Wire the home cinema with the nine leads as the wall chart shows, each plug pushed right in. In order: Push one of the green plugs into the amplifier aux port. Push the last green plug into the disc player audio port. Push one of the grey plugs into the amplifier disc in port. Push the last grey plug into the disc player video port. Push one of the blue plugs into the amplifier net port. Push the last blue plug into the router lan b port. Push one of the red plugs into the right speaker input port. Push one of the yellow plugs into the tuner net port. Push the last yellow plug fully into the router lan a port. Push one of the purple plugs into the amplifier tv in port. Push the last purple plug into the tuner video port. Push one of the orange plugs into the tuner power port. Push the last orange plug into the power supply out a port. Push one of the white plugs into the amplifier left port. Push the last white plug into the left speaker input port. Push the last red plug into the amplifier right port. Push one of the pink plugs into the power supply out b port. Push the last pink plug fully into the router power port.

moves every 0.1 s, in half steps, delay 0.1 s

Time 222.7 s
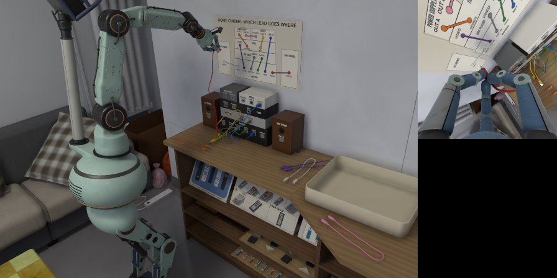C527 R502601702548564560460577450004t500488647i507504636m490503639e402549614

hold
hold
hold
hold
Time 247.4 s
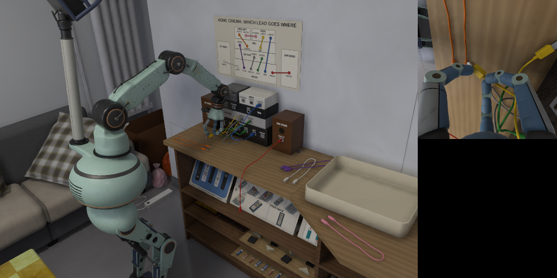C527 R491716692481598491588521542016t500465643i506502637m493503638e449602654

Rt500523494
Rt500523493m509490492
hold
hold
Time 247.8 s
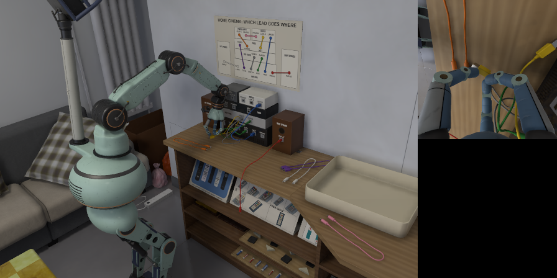C527 R491716692481598491588521542003t500483640i504499635m493499637e449602654

Rt500492505
Rt500491506
Rt500493504
Rt500507496i504505499m500505496
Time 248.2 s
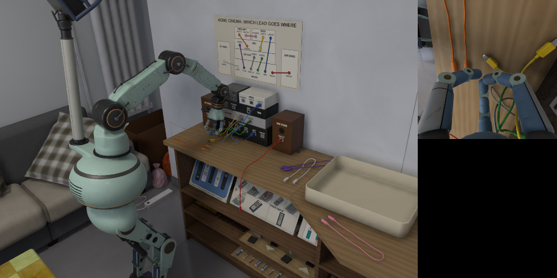C527 R491716692481598491588521542007t500478644i503497634m492496636e449602654

Rt500503488i514511499m489511497
Rt500501490
R499504502500504500500i510508500m493509499
R498508506500508500500
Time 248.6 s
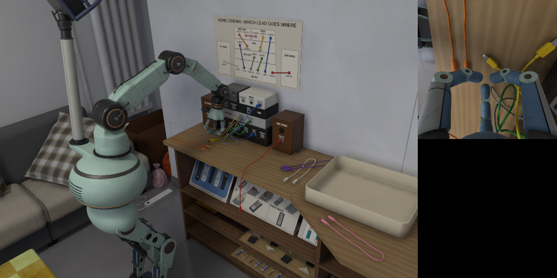C527 R491716692481598491589521541019t500481633i515508632m483506633e449603654

R497510507500512500500
R497510507500514500500
R497512507499514502500
R497512507501514503500
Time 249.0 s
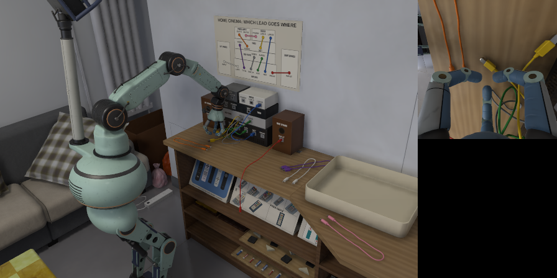C527 R490719694480598493592522532022t500481633i517509632m484509633e450605655

R499512508502512501500
R499510508500512500500
R498508506500510500500
R498506504500508500500
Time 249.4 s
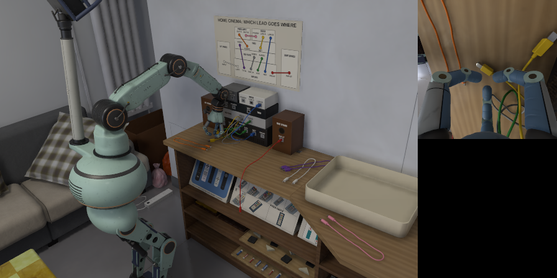C527 R490721696479598495594522525022t500481633i517509632m484509633e450606655

R499504502
hold
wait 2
Rt500478508
Rt500476509
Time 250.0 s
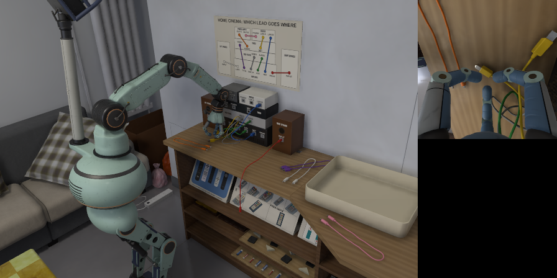C527 R490722696479598495595522522022t500481633i517509632m484509633e451607655

Rt500477507
Rt500487502
Rt500493501
hold
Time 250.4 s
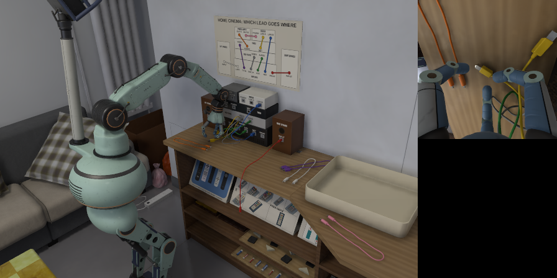C527 R490722696479598495595522522040t500453642i517509632m484509633e451607655

Rt500499500
Rt500501499
hold
Rt500501499
Rt500501499
hold
R500502500
R500512500499500502500
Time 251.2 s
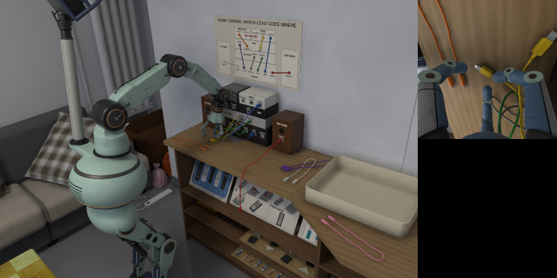C527 R490722696479598495595522522040t500453641i517509632m484509633e451607655

R502524501
R502530501
R502526501
R500522500
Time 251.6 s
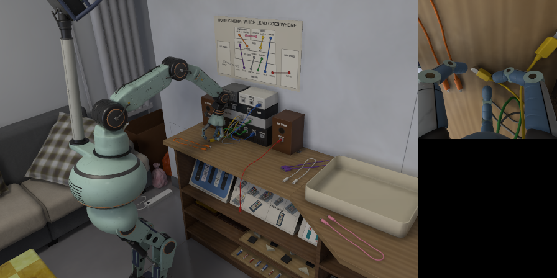C527 R490726696478597495595523522040t500453641i517509632m484509633e452610656

R500516500
R500508500
hold
hold
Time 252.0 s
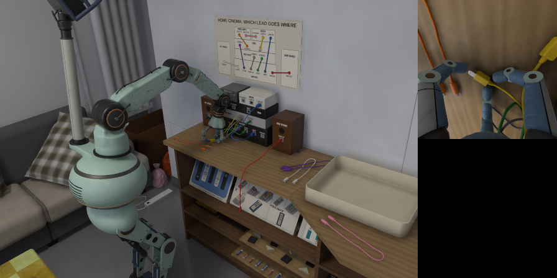C527 R490729696478597495595523522040t500453641i517509632m484509633e452613656

Ri493496502m507496502
hold
Ri493496502m508496501
Ri491495498m509495498
Ri490495497m510495497
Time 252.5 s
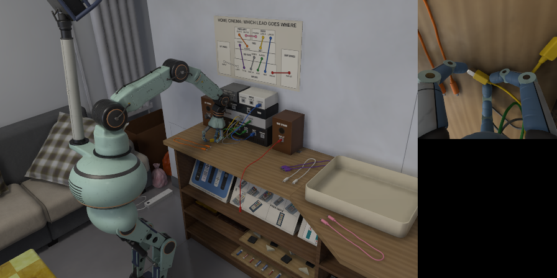C527 R490729696478597495595523522031t500453641i511506635m490505635e452613656

Rt500501498i490495495m511495495
Rt500499498i489496494m511496494
Rt500498498i489497494
Rt500500498
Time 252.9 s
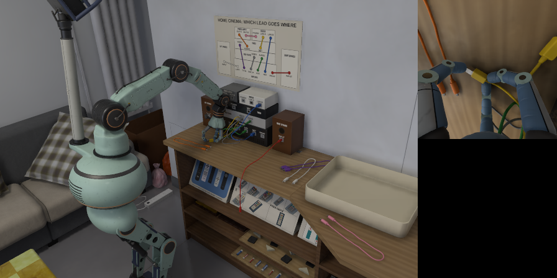C527 R490729696478597495595523522029t500450639i509503636m492502636e452613656

Rt500503498
Rt500508498m511499494
hold
hold
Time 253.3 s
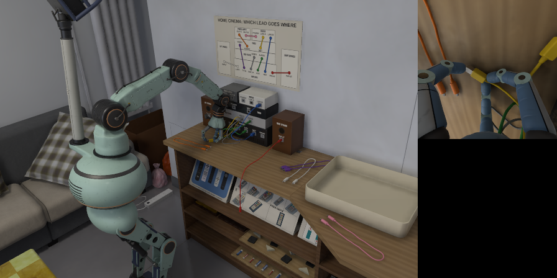C527 R490729696478597495595523522028t500452637i509502636m491502636e452613656

R500494500t500501505
R500484500
R501472498t500500506
R499464497t500499503
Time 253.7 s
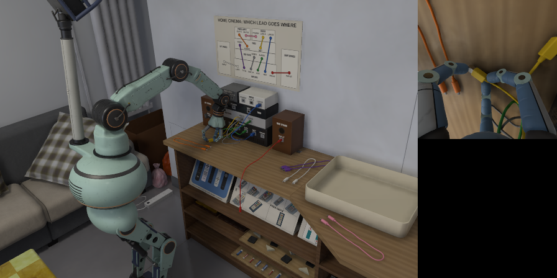C527 R490727696478597495595523522026t500454641i509502636m491502636e452612656

R497464497t500499500
R497468497499500502500t500494497
R495474496
R497478497t500499500
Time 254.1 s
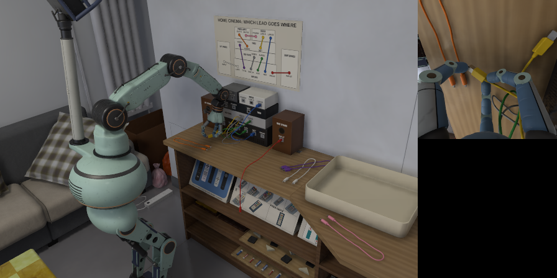C527 R490720695478597495595523522028t500452642i509502636m491502636e451606655

Rt500501502
Rt500501502
R500500500t500503500
Rt500503498
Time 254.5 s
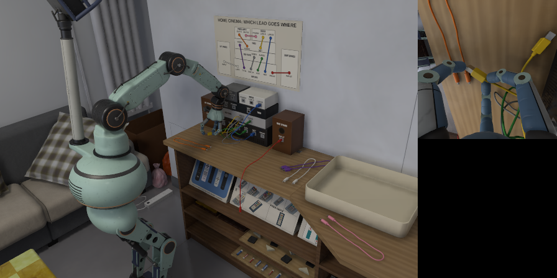C527 R489717695477597495595523522029t500450643i509502636m492502636e450604654

Rt500504499
Rt500513499
hold
Rt500508500
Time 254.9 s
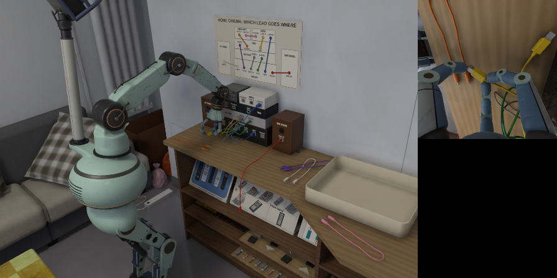C527 R489717695477597495595523522026t500454642i509502636m492502636e450604654

Rt500504500i488497493m512498493
hold
hold
hold
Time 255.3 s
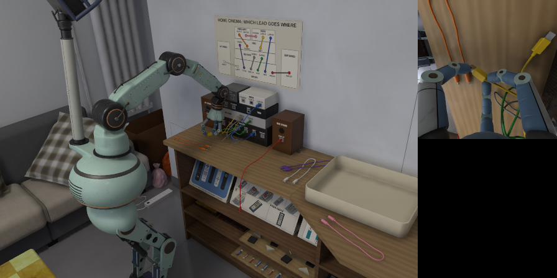C527 R489717695477597495595523522024t500458643i509503637m492503637e450604654

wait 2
Rt500510499
Rt500523495
Rt500523495
Rt500523495i488494492m512495492
Rt500523494
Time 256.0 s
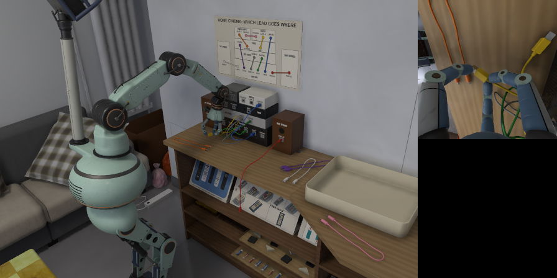C527 R489717695477597495595523522023t500463644i509507638m491507638e450604654

Rt500523494i488491491m512492491
Rt500523493
hold
hold
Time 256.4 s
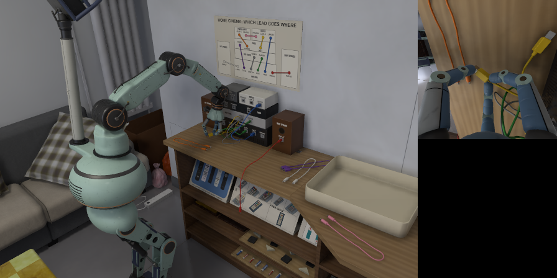C527 R489717695477597495595523522021t500467647i509507638m491507638e450604654

R496488500500504500500
R489476500500508500500
R482462501497512501500
R477452504497516501500t500476506i489497493m511497493
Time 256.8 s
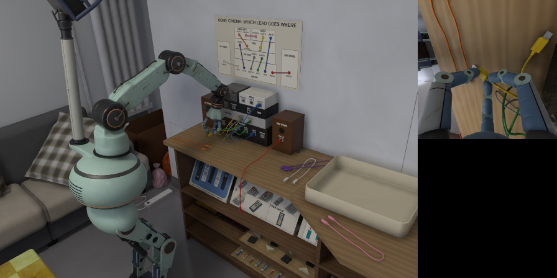C527 R488715695477597495595523520007t500482642i508503637m493503636e449601654

R474442505497518501500t500471508
R472434506497522501500t500468507i489499493
R473428508499526502500t500497498
R475428509500526500500t500507498
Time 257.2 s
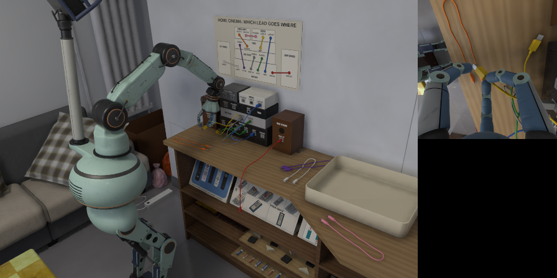C527 R483703696476597497597524506023t500457649i508501637m493502636e444591652

R478428511500528500500t500511498
R479426513500530500500
R484426517500530500500
R487426521502530501500
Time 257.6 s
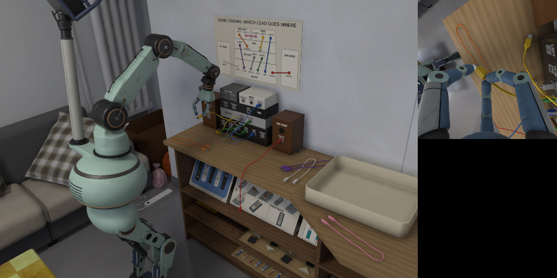C527 R478687698477597502596523485018t500465647i508501637m493502636e437580647

R487426521504532502500
R489426521504532502500
R489428521504532502500
R491426522504532502500
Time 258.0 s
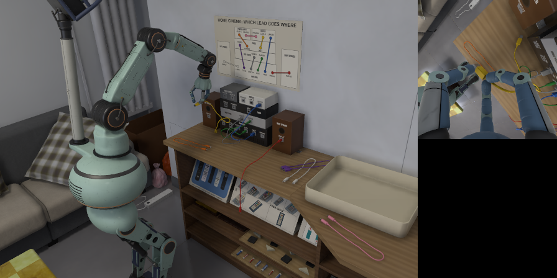C527 R475670703478597510590524463018t500465646i508501637m493502636e431573643

R491426522504532502500
R489426521506532502500
R489428521506532502500
R489426521506530502500
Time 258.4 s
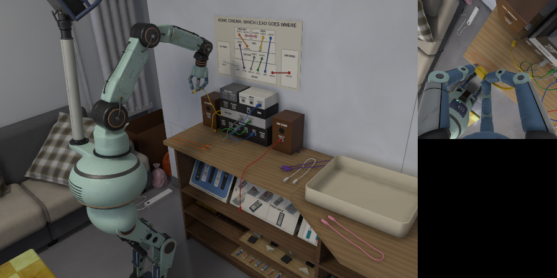C527 R472652709481596519576527441018t500465646i508501636m493502636e424565638

R489426521507530505500
R491428522509530506500
R492430520509530506500
R492428520508528507500
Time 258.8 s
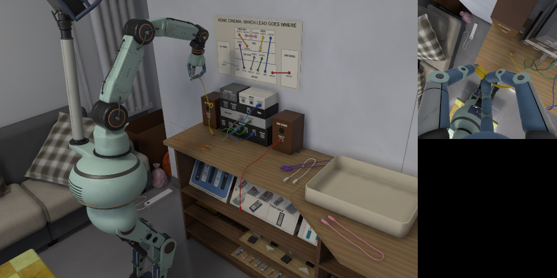C527 R470636714483594528560533427018t500465646i508501636m493502636e420561635

R490430520508528507500
R492432520508526507500
R491438518508524507500
R491442516506522507500
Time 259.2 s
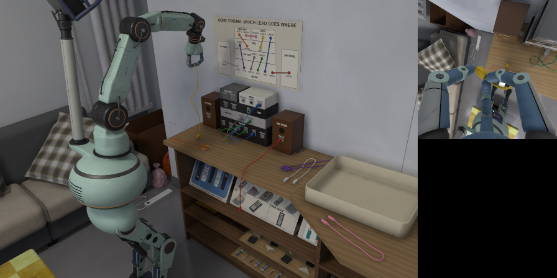C527 R469623718485592536544539419018t500465646i508501636m493502636e418559633

R494450515507518505500
R495458513507514505500
R495460513506514507500
R495464511504512506500
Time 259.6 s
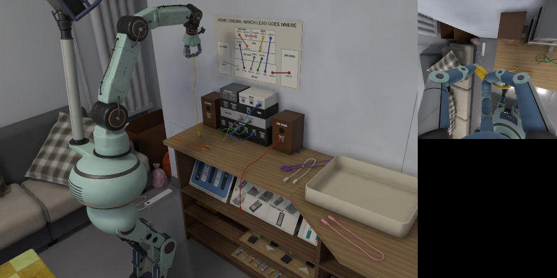C527 R467612721487590542530544416018t500465646i508501636m493502636e416558632

R498478506503508503500
R499492502
hold
hold
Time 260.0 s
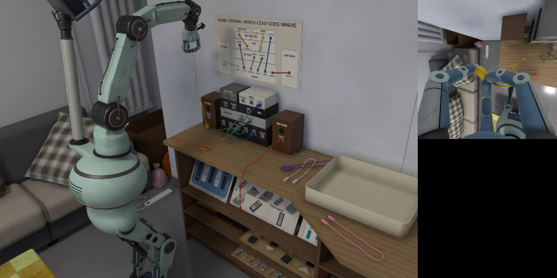C527 R467606723487588545524547415018t500465646i508501636m493502636e415558631

hold
hold
hold
hold
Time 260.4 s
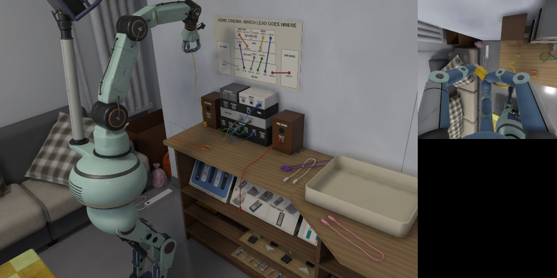C527 R467606723487588545524547415018t500465646i508501636m493502636e415558632

hold
hold
hold
hold
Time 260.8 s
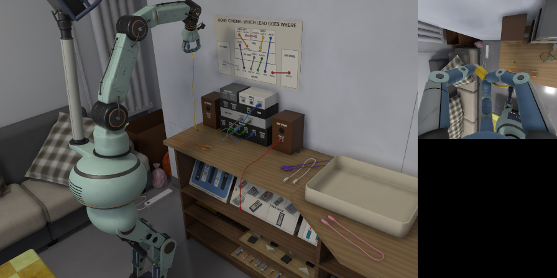C527 R467607723487588545524547415018t500465646i508501636m493502636e415558632

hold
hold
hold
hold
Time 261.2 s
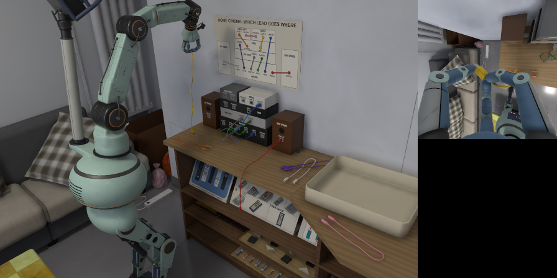C527 R467607723487588545524547415018t500465646i508501636m493502636e415558631

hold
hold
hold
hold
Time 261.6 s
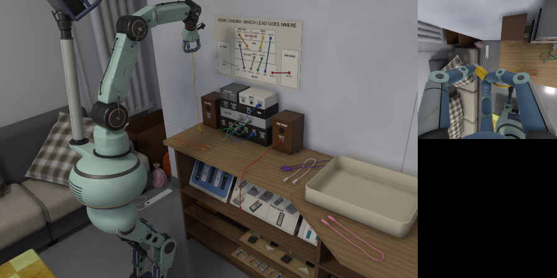C527 R467607723487588545524547415018t500465646i508501636m493502636e415558631

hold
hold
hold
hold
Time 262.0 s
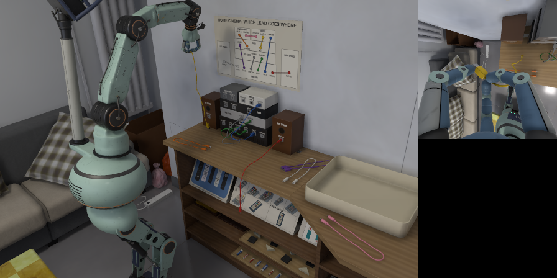C527 R467607723487588545524547415018t500465646i508501636m493502636e415558632

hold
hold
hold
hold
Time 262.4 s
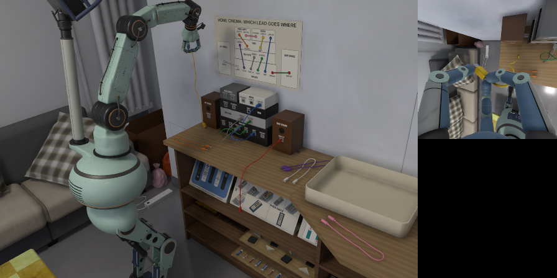C527 R467607723487588545524547415018t500465646i508501636m493502636e415558632

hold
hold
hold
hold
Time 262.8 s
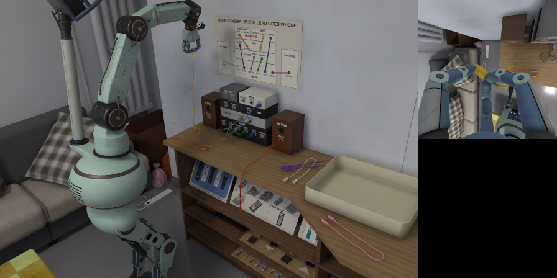C527 R467607723487588545524547415018t500465646i508501636m493502636e415558631

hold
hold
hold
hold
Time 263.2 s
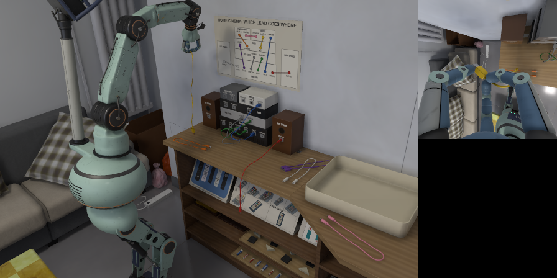C527 R467607723487588545524547415018t500465646i508501636m493502636e415558631

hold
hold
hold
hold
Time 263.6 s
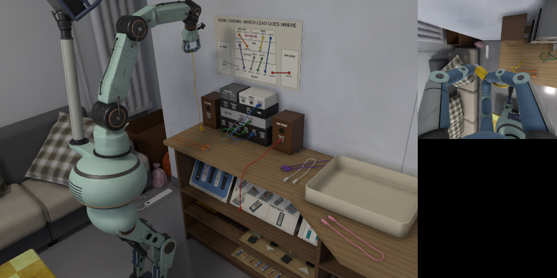C527 R467607723487588545524547415018t500465646i508501636m493502636e415558631

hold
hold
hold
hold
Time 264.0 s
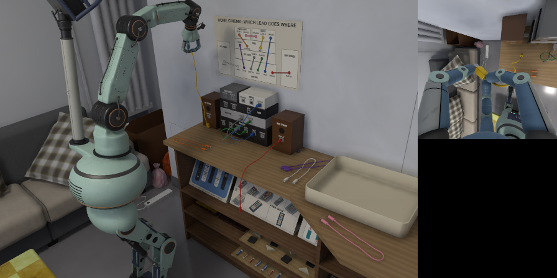C527 R467607723487588545524547415018t500465646i508501636m493502636e415558632

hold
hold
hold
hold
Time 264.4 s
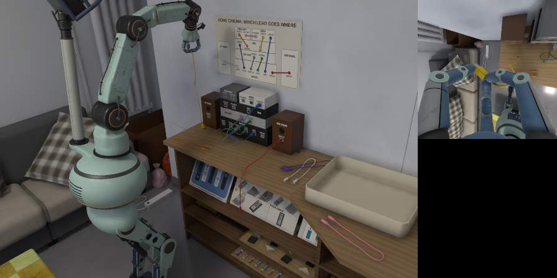C527 R467607723487588545524547415018t500465646i508501636m493502636e415558632

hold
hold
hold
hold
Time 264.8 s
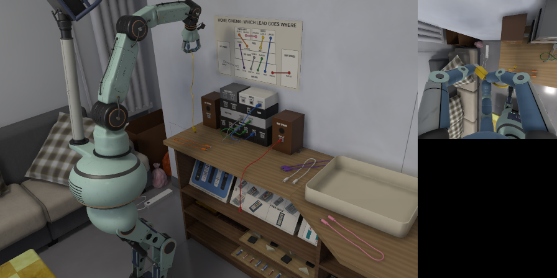C527 R467607723487588545524547415018t500465646i508501636m493502636e415558631

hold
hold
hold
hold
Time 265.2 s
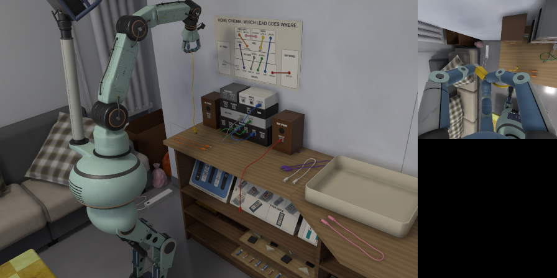C527 R467607723487588545524547415018t500465646i508501636m493502636e415558631

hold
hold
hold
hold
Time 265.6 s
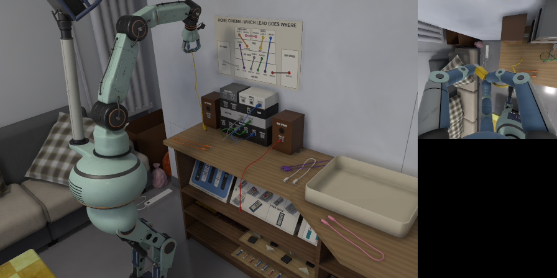C527 R467607723487588545524547415018t500465646i508501636m493502636e415558631

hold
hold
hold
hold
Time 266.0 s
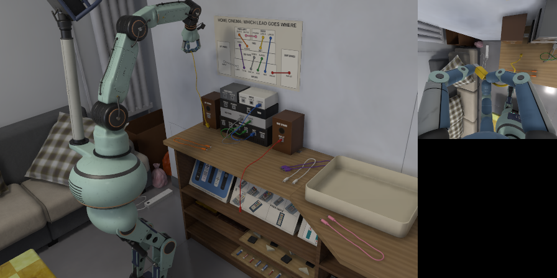C527 R467607723487588545524547415018t500465646i508501636m493502636e415558632

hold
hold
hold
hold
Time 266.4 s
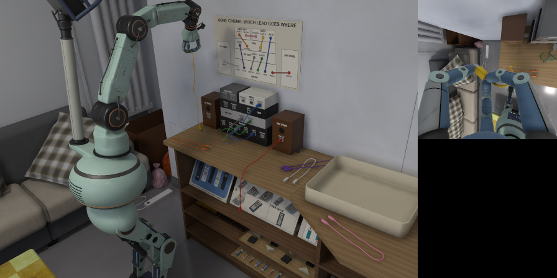C527 R467607723487588545524547415018t500465646i508501636m493502636e415558631

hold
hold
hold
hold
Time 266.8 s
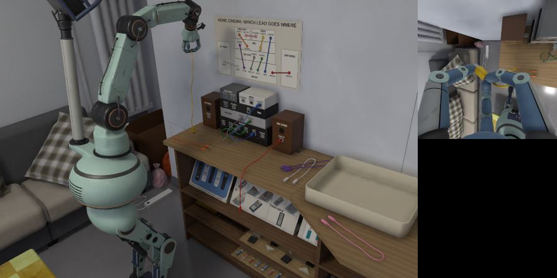C527 R467607723487588545524547415018t500465646i508501636m493502636e415558631

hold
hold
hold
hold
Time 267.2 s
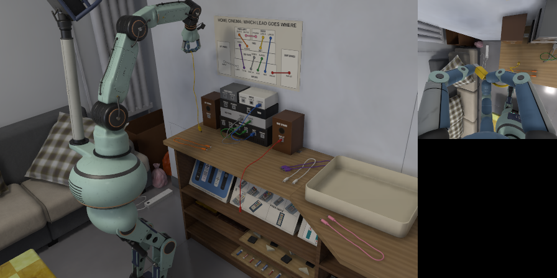C527 R467607723487588545524547415018t500465646i508501636m493502636e415558631

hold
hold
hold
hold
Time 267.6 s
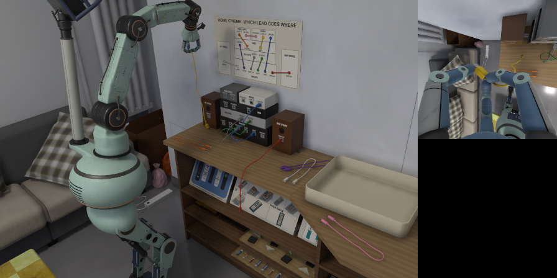C527 R467607723487588545524547415018t500465646i508501636m493502636e415558632

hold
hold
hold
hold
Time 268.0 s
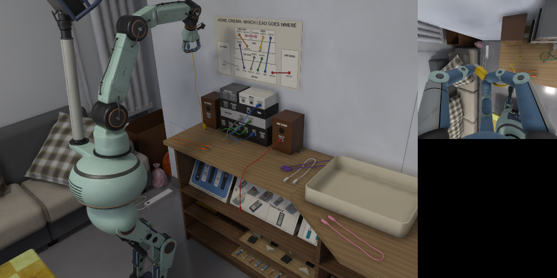C527 R467607723487588545524547415018t500465646i508501636m493502636e415558632

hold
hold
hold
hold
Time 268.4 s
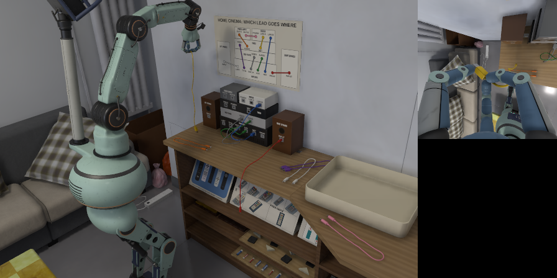C527 R467607723487588545524547415018t500465646i508501636m493502636e415558631

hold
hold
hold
R493506495497500501500
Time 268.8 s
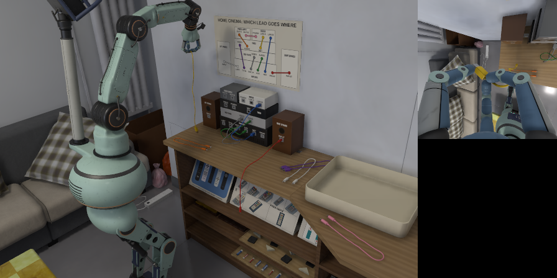C527 R467607723487588545524547415018t500465646i508501636m493502636e415558631

R487514490497500503500
R483526482497500503500
R484538476497502503500
R497552471501508498500
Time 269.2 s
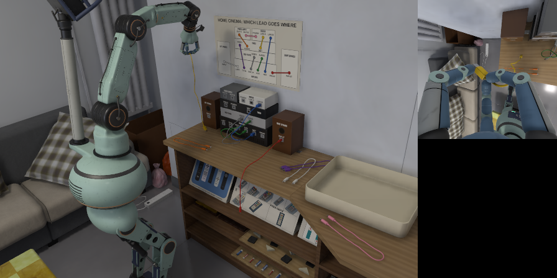C527 R464611720485589543523546414018t500465646i508501636m493502636e413556629

R512562466506514491500
R526564463511520483500
R535562462512522475500
R539560462512522470500
